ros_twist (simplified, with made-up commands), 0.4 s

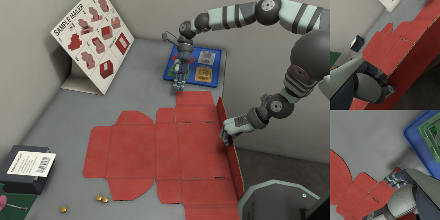R 614 -220 849, 0 99 -14, 0 -14 -99, 80, tips 13 -7 104, 17 85 105, 3 86 105, -10 86 102. L 403 -9 820, 5 1 -100, -98 -17 -5, 0, tips 13 -30 103, 18 -40 105, 3 -40 103, -11 -39 102. Base. Camera 508 538 1504, 13 -67 -73, -98 -21 2

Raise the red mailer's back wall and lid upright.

right_twist: {linear: {x: 0.000, y: 0.000, z: 0.000}, angular: {x: 0.00, y: 0.00, z: 0.00}}
right_gripper: {position: 0.080}
right_thumb: {thumb_x: 0.000, thumb_y: 0.000, thumb_z: 0.000}
right_index: {index_x: 0.000, index_y: 0.000, index_z: 0.000}
right_middle: {middle_x: 0.000, middle_y: 0.000, middle_z: 0.000}
right_ring: {ring_x: 0.000, ring_y: 0.000, ring_z: 0.000}
left_twist: {linear: {x: -0.003, y: 0.011, z: 0.003}, angular: {x: 0.00, y: 0.00, z: -0.25}}
left_gripper: {position: 0.000}
left_thumb: {thumb_x: 0.000, thumb_y: 0.000, thumb_z: 0.000}
left_index: {index_x: 0.000, index_y: 0.000, index_z: 0.000}
left_middle: {middle_x: 0.000, middle_y: 0.000, middle_z: 0.000}
left_ring: {ring_x: 0.000, ring_y: 0.000, ring_z: 0.000}
cmd_vel: {linear: {x: 0.000, y: 0.000}, angular: {z: 0.000}}
